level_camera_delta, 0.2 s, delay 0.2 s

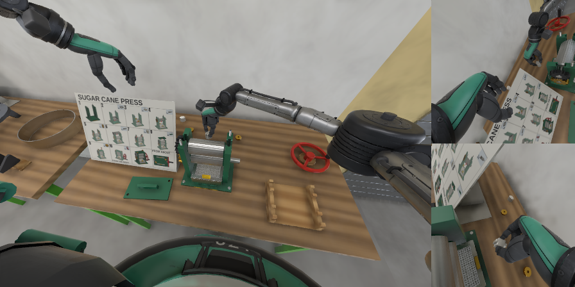R -34 451 435, -7 97 -25, -55 17 82, 7, tips 15 30 124, 16 59 126, 7 44 64, -10 41 57, -21 40 52. L -292 222 424, 1 100 0, -72 0 -70, 42, tips 15 -19 125, 21 -76 125, 4 -75 125, -12 -76 122, -27 -78 109. Base. Head 10 48. Camera 573, -1 77 64, 100 1 0

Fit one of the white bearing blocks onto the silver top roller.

R491390487499488500493t501513496i502486496m500501498r499500500l500500500 L500500500500500500501t501501500i499500500m500500500r500500500l500500500 B500500500
